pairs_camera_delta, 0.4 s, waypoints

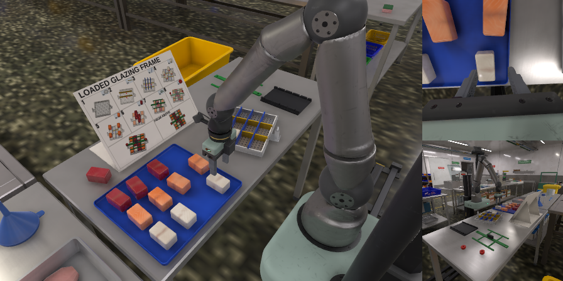R 27 78 929, 1 76 65, 60 -52 60, 56. Base. Camera 749, -1 -76 -65

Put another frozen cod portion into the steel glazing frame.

position x=-6 y=+33 z=+7 rotation rx=+0.0 ry=+1.5 rz=+1.3
